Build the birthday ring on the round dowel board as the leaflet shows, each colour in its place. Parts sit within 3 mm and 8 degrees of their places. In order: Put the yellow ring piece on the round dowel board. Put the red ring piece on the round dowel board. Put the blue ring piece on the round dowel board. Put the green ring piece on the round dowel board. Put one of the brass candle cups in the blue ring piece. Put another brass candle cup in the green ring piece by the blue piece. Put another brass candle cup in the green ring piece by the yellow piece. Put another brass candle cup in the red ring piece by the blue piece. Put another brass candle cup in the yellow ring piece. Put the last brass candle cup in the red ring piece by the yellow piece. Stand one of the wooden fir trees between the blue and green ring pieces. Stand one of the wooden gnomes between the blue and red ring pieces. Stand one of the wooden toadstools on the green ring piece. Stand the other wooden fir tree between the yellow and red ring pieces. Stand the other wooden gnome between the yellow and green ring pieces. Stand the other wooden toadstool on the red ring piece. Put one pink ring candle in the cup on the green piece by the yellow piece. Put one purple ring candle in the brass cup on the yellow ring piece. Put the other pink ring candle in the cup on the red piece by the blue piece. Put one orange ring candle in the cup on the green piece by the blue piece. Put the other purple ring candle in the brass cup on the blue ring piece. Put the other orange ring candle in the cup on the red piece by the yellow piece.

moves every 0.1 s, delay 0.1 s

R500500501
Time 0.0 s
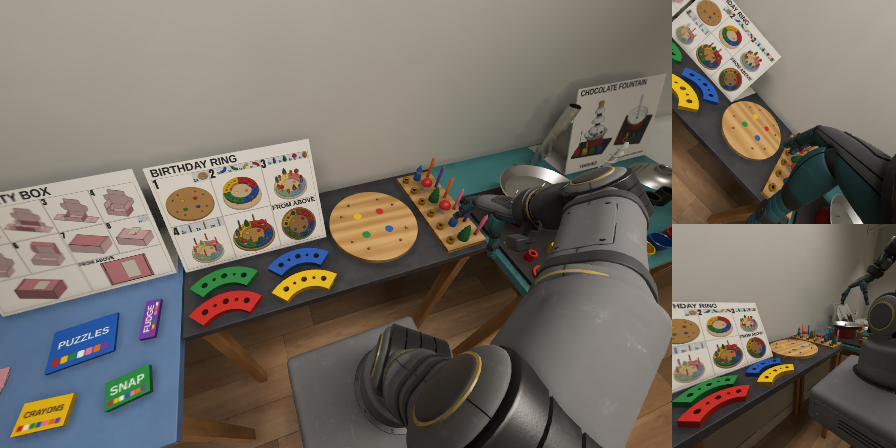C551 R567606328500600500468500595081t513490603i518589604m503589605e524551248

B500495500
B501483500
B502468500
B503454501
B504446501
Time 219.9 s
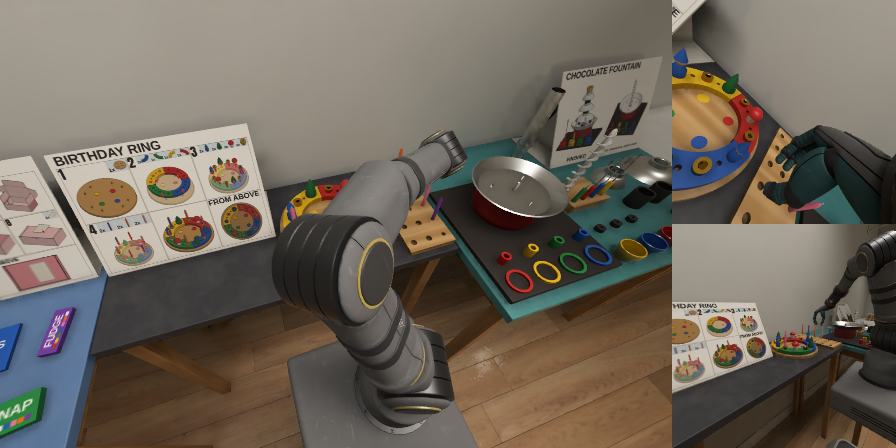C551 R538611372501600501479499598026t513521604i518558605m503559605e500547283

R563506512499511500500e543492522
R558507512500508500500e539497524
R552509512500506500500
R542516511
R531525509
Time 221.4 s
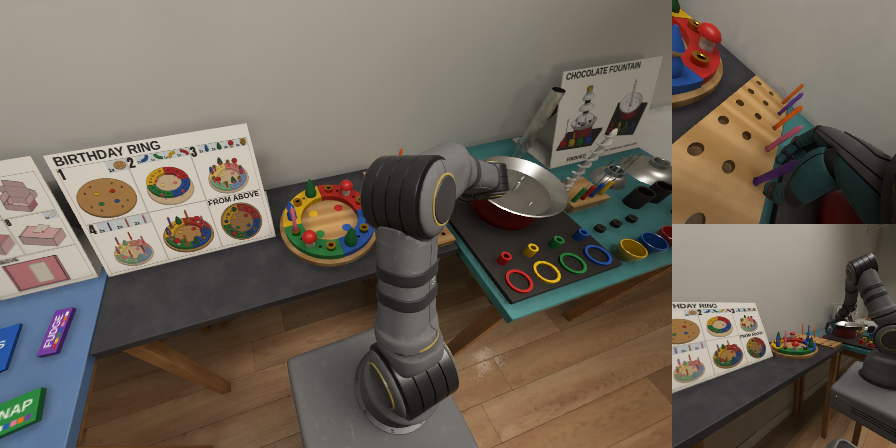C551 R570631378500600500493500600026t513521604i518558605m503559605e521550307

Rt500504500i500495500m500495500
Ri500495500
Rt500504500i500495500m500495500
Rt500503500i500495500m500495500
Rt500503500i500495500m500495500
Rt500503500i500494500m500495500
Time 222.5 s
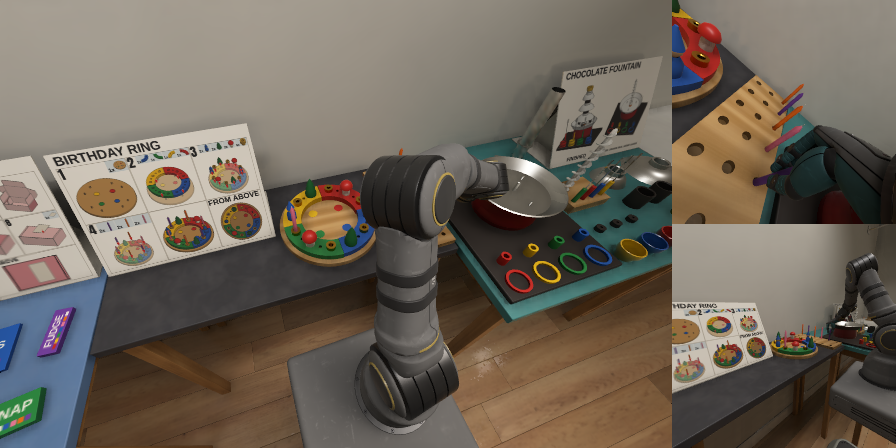C551 R570631378500600500493500600004t513529605i518544606m503546606e521550307

Rt500511496i499495497m501498498
Rt500509497i499496498
Rt500507498i500498499
Rm500496498
Rt501505499
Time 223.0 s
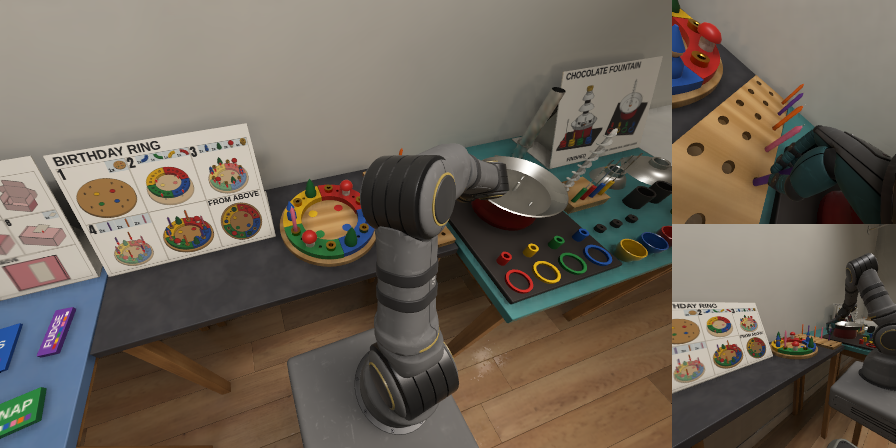C551 R570631378500600500493500600001t513531604i517542605m504547605e521550307

hold
hold
R500496500
R500492500
R500488500
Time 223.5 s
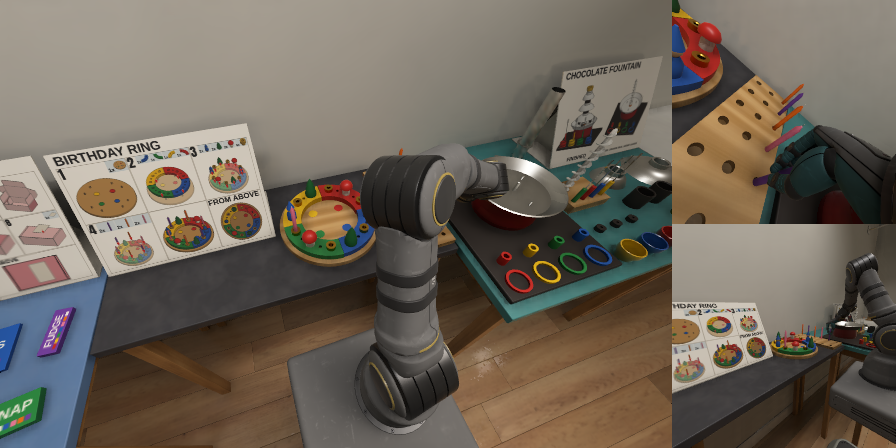C551 R570631378500600500493500600001t514531604i518542605m503546605e521550307

R500487500
R500485500
R499483500
R496478499t500506498m500495498
R491474498
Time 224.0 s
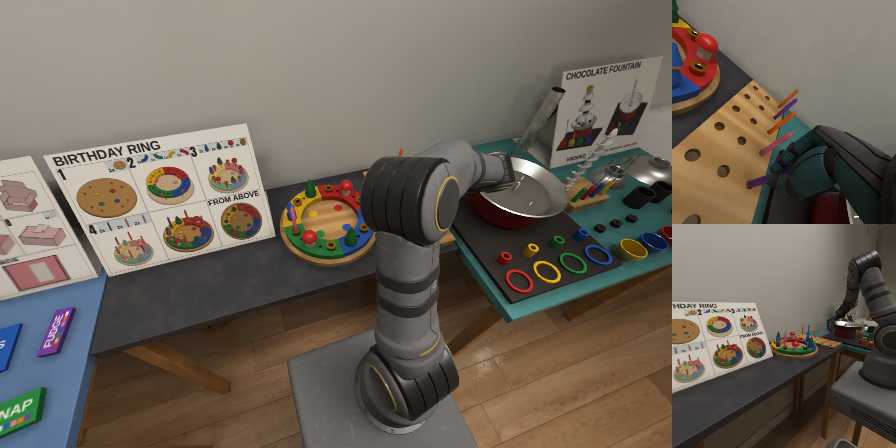C551 R570626378500600500493500600001t514531604i518542605m503546605e520548304

R483471495
R475470493500499500500
R463472495500498500500
R454475499500495500500t499507498i499497499
R445481506499493500500t499508498i499496499m501495498
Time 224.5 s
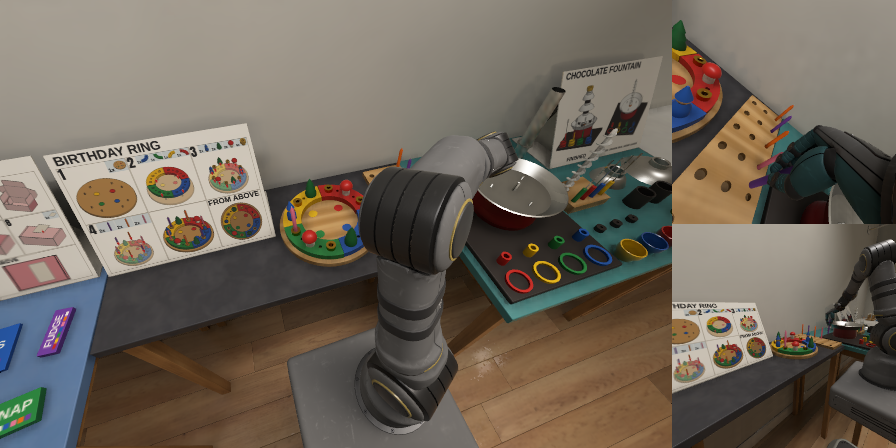C551 R562614376500600501492499600000t514531604i518542605m503546605e519544292

R440486511499490500500t499509497
R437490514499489501500m501494497e477504494
R437492515500488501500t499509497i500495498m500493497e482504495
R437492514500489501500e484504496
R437492513500489500500e484505497
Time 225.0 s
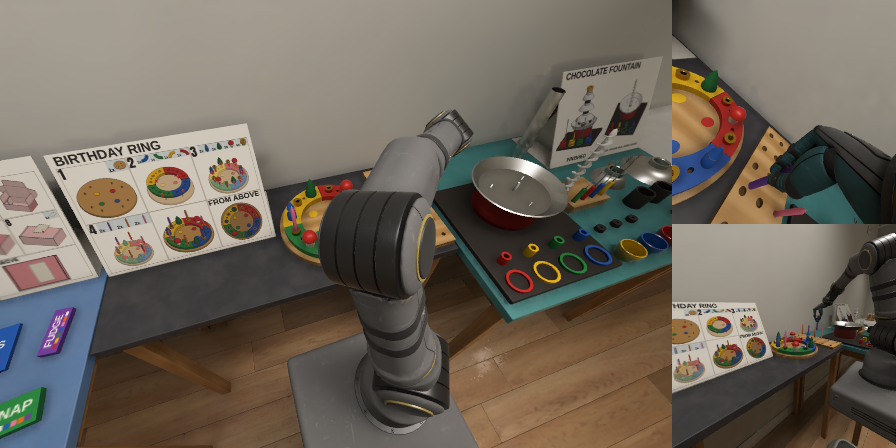C551 R537607380500600500479500598000t514532604i518541605m503546606e509545287

R437493512500490500500i499498500m501493497
R436496510500490500500t499506498i499500501
R436499509500491501500
R436503507500492501500i500499499
R437504506500493501500t498507498m501492496
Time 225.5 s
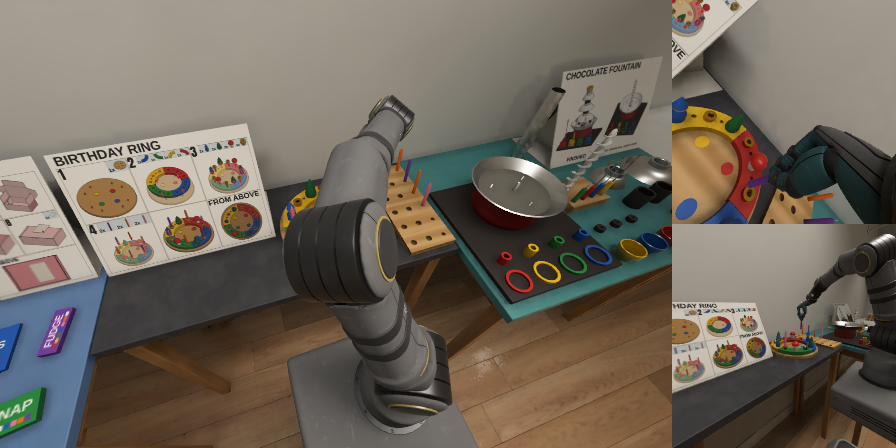C551 R510605385501600500465500594000t514533604i517540605m503546606e501548286

R438505505500493500500i500501500e483509500
R441504505500493500500
R446504505500493501500
R453506505500494501500t499509497
R461510504t499509496
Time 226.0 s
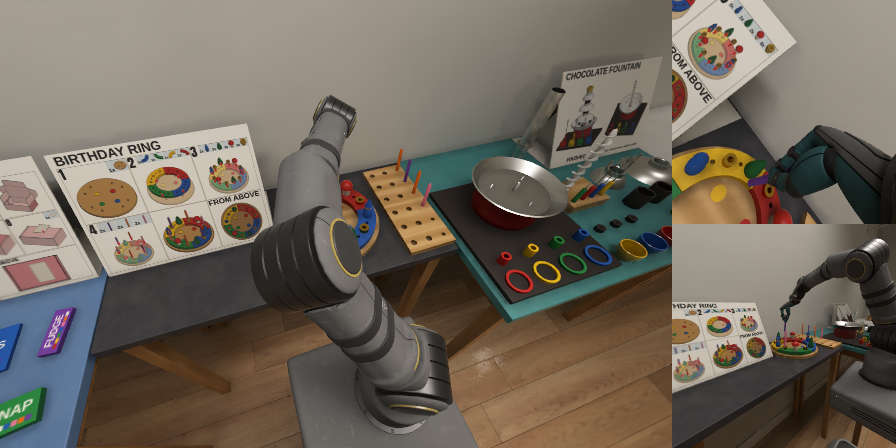C551 R483607387501600500455501589000t513532604i517538604m502546606e493552287

R474517502501497500500
R487522500
R496523499
R500520500500500501500
R501515501t498509497m502492495
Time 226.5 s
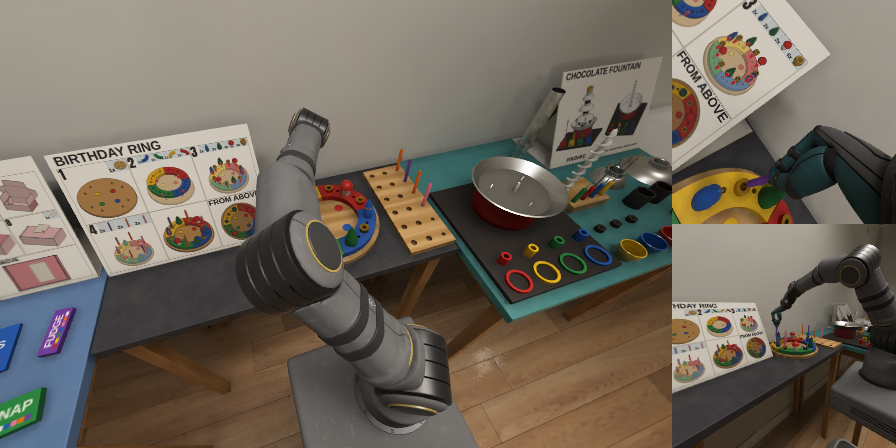C551 R472614387501600500451500587000t514532604i517538604m502546606e489555288

R501512501
R501507501
hold
Rt499508497i500503501m500492496
Rt499506498m499493497
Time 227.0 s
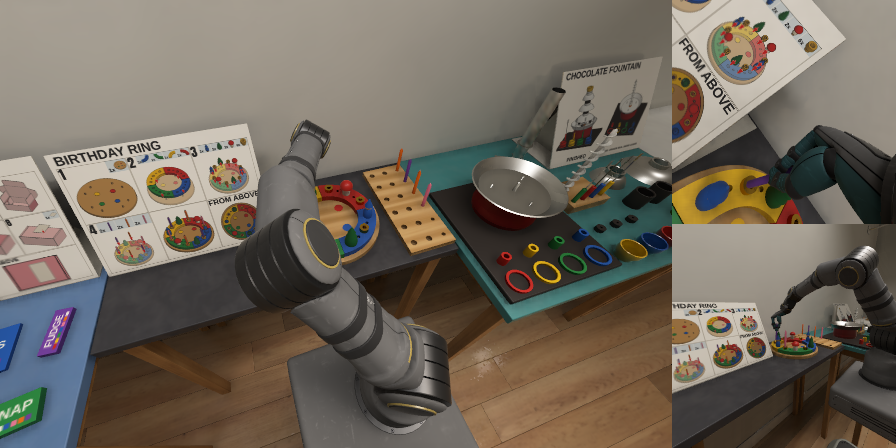C551 R472619388500600500452500588000t513532604i517538604m504547606e489556289

hold
Rm500492496
R500500500502500498500
R499501500504500496500
R498502500506500495500
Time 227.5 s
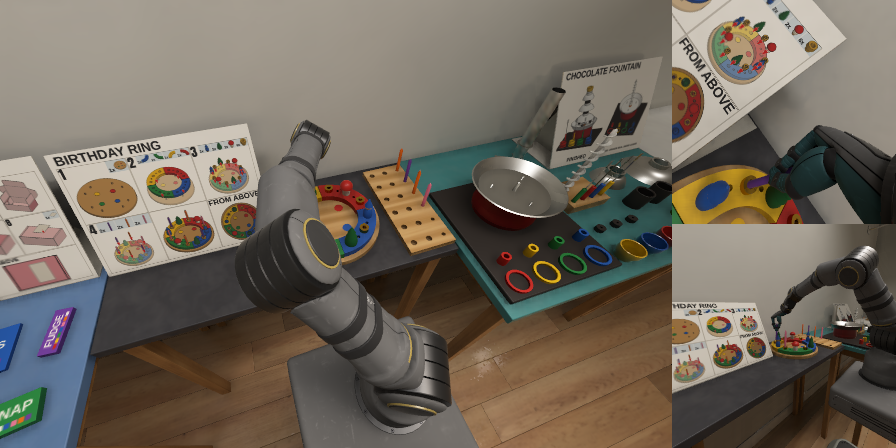C551 R472619388500600501452500587000t513532604i517538604m503546606e488556289

R497502500506500495500
R498502501506500495500
R498502500505500496500t499507498m501491496
hold
R500500500502500499500
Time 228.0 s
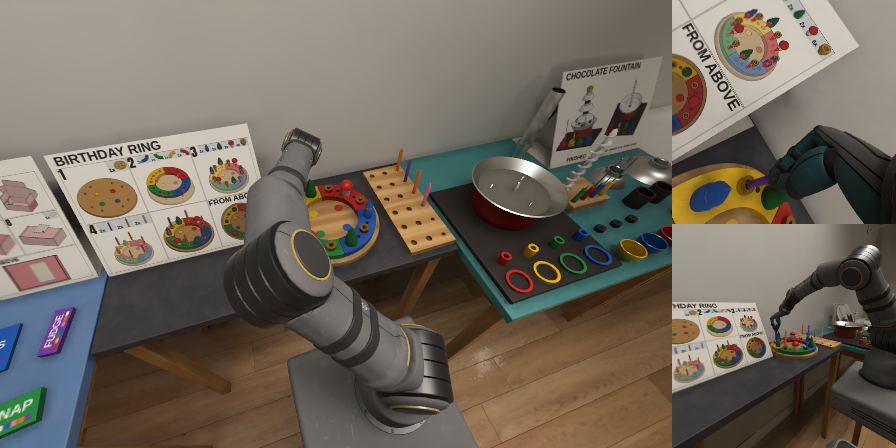C551 R472620388507599508451496587000t513532604i517538604m503546606e486557286

hold
Rt499508497
Ri500501500
R500500501m502491495
R500500501499500500500
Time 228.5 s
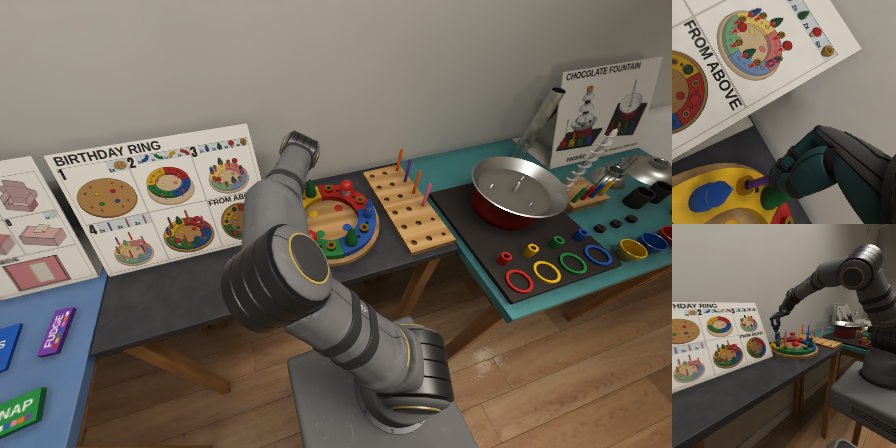C551 R471620388509599511451495587000t513532604i517539604m502546606e486557285

R500501501498500501500t499509497m501492496
R501502501
R501502500t499508497i501503501m500493496
R501503500t499506498i501504501
R500503500m501492496
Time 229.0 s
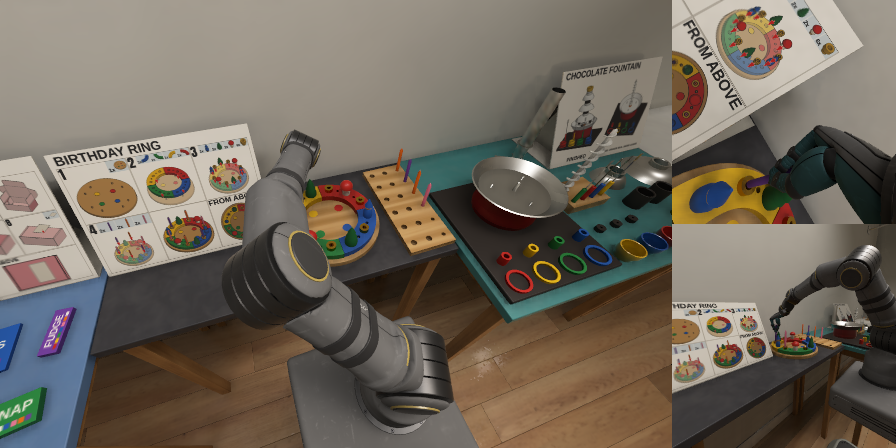C551 R471620388508599509451496587000t513532604i517538604m503546606e486557286

R500505501i500503501
R500505500t498507498
R501506500
R501506500
R501506501
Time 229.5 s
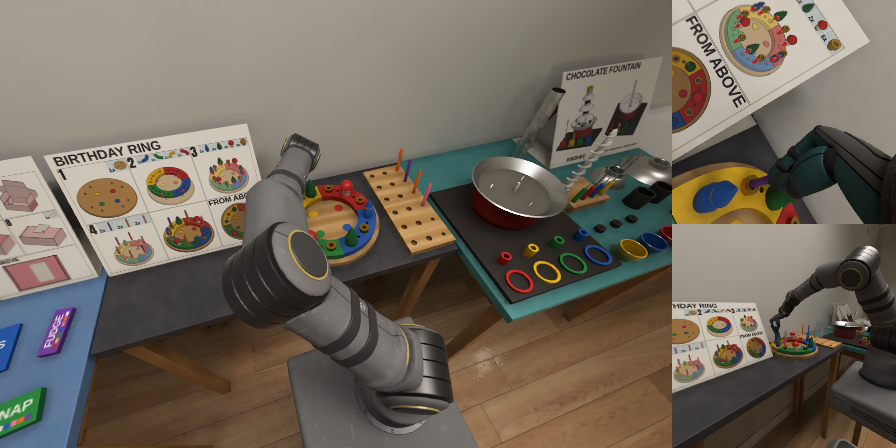C551 R471622388508599509451496587000t513532604i517539604m502546606e486557286

R501505501t499507497i500502500
Rt499508497
Rm501491495
hold
Rt499509496
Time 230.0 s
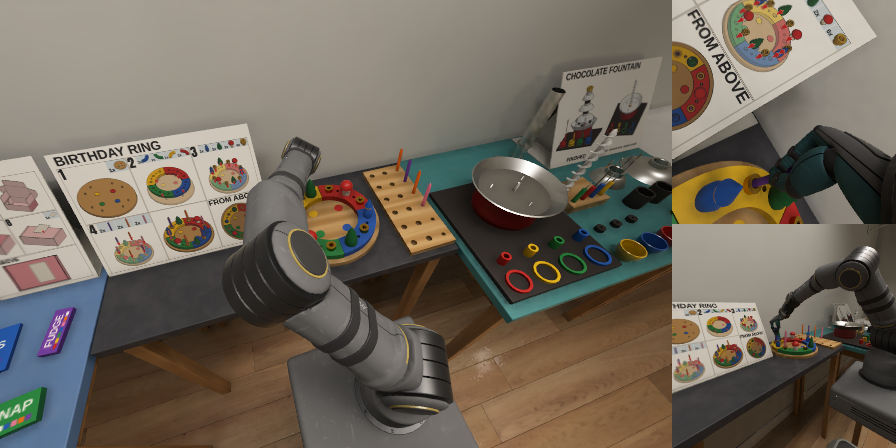C551 R471624388508599509451496587000t513532604i517538604m502546606e486558287

Ri500502500m502491495
Rt499507498m502493497
Rt500502500i500501500m501498499
Rt500499500m499500500
Rt500499500i500502501m499501500
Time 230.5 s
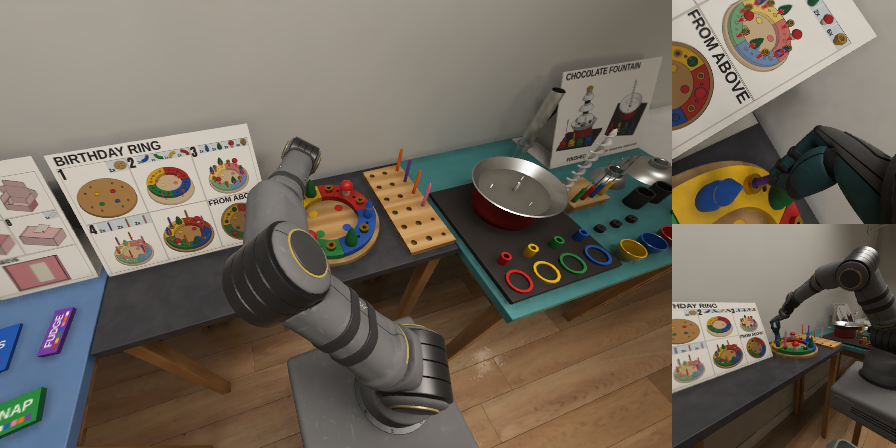C551 R471624388508599509451496587000t513532604i517538604m503546605e486558287

Rt500499500i500504502m499502500
Rt500498500m500503500
Rt500495500i500510501m500506499
Rt500489500i500522500m500512499
Ri500522499m501510499
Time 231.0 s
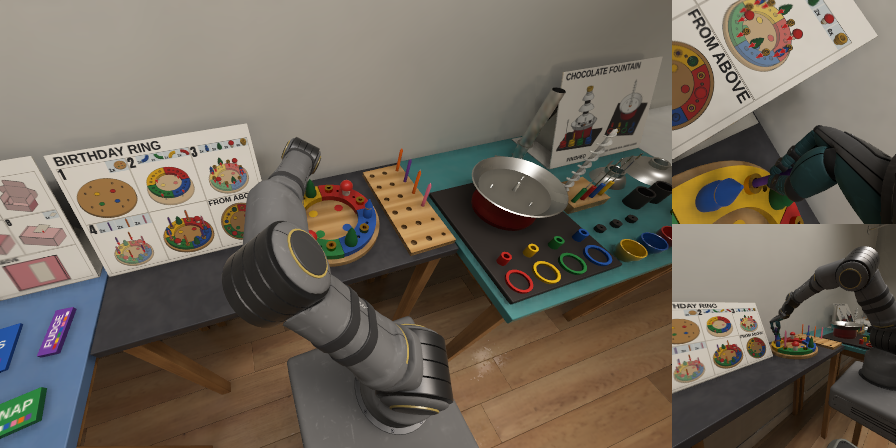C551 R471624388508599509451496587005t513528604i517541605m502550606e486558287

Rt500495500i501513500m502505500
Ri501503500
Ri501499501
hold
hold
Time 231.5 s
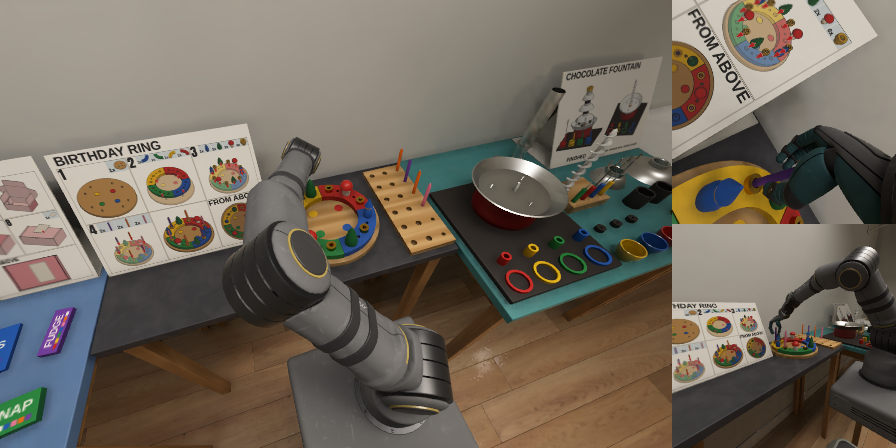C551 R471624388508599509451496587026t513520604i518559605m503559605e486558287

hold
R500495501
R501490501
R501481500
R502474500
R501466500
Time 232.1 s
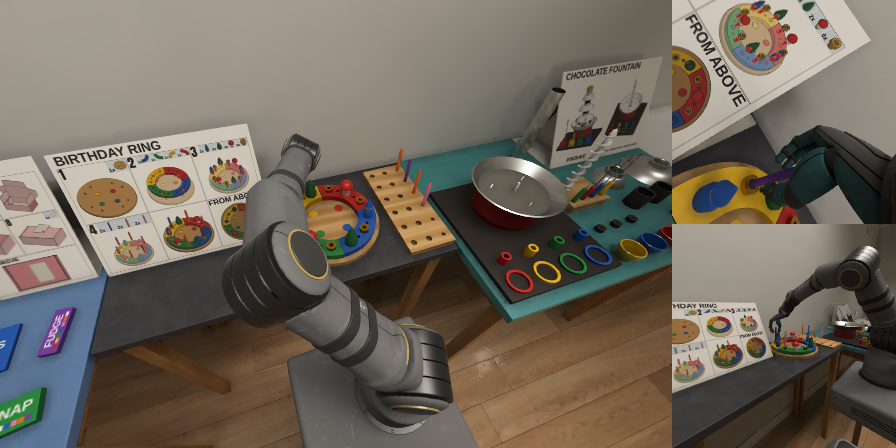C551 R471622388508599509451496587026t513520604i518559605m503559605e486557286

R503463501
R512468501500502500500
R525477501499504501500
R540488501499506501500
R552497502498508502500e518488502
